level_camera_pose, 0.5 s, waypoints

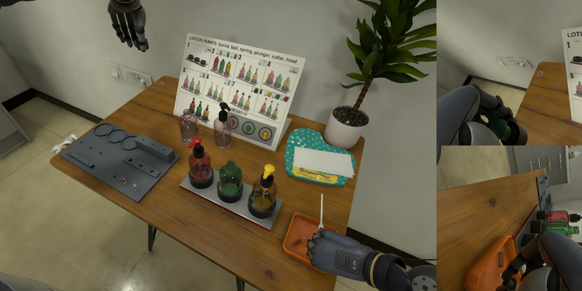R 225 563 210, 13 80 58, -97 0 23, 1, tips 16 35 124, 16 57 125, 7 44 69, -10 41 61, -22 40 55. L -208 272 638, -1 100 0, 39 0 -92, 21, tips 16 -28 124, 21 -66 125, 4 -62 125, -12 -59 122, -27 -62 109. Base. Camera 604, -1 72 69, 100 1 0
R556641302513580558403500523001t500500500i500500500m500500500r500500500l500500500 L448568409499600500539500408021t500500500i500500500m500500500r500500500l500500500 B500500500

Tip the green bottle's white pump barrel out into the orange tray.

R558643302512557581401502513000t500504499i500496499 L448568409499600500539500408006t502481494i499515495m501504498
